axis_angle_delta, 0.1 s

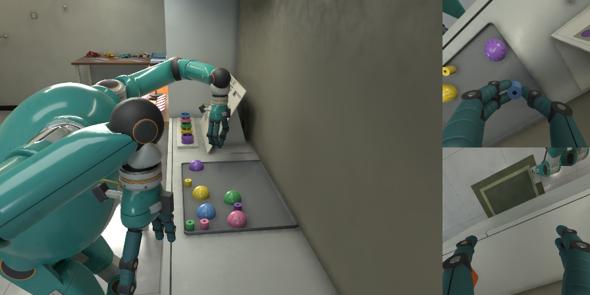R 250 -480 168, 0 0 -100, 36 93 0, 126, tips 0 -75 146, 12 74 147, -12 74 147. L 459 188 104, 0 -1 -100, 65 76 0, 13, tips 0 15 145, 12 -15 146, -12 -14 146. Base. Camera 301 -908 543, 14 91 -38, 99 -14 2

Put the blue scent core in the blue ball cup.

right position: 0.0 0.0 0.0; rotation: -0.90 0.44 -0.07 0.1; index: 0.0 0.0 0.0; middle: 0.0 0.0 0.0
left position: -2.6 4.8 0.0; rotation: 0.02 0.04 -1.00 11.0; gripper: 0.0; thumb: 0.0 -0.9 -0.3; index: 0.0 0.7 -0.2; middle: 0.0 0.6 -0.2
